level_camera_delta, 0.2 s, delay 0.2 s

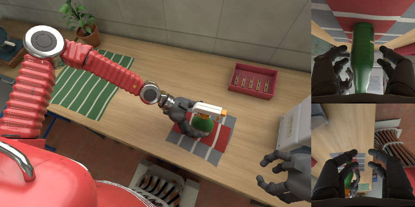R 225 536 37, -27 95 12, -47 -2 -88, 25, tips 18 -21 146, 18 20 146, -18 20 147, -18 -20 147. L 78 619 222, 75 57 -32, 39 0 92, 77, tips 19 46 146, 18 -46 146, -18 -46 147, -18 46 146. Camera 687, -14 88 46, 99 16 0

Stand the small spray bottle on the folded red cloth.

R500500500500500500501t500500500i500501500m500501500r500499500 L467475514500500500501t500500500i500500500m500499500r500500500
